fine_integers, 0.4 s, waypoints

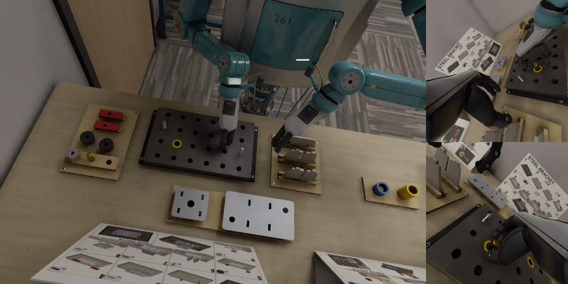R 311 -128 52, 2 3 -100, 100 -1 2, 35, tips 15 22 125, 21 72 126, 4 72 125. L 348 32 140, 0 0 -100, -76 65 0, 57, tips 15 -11 125, 24 -83 125, 6 -83 125. Base. Camera 766 -187 800, -49 2 -87, -12 99 10
31073,-12796,5217,-22295,-22092,-529,3498,1544,2169,12467,2149,7178,12550,418,7156,12522,34756,3217,13969,-13186,28500,5,5711,1543,-1072,12452,2394,-8251,12531,625,-8316,12525,0,0,0

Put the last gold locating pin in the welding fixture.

31128,-12875,7231,-22293,-22093,-535,3603,1556,2118,12469,2146,7188,12548,421,7225,12528,34757,3218,13960,-13187,28501,6,5675,1539,-1099,12454,2391,-8274,12531,621,-8338,12529,-14,-22,0
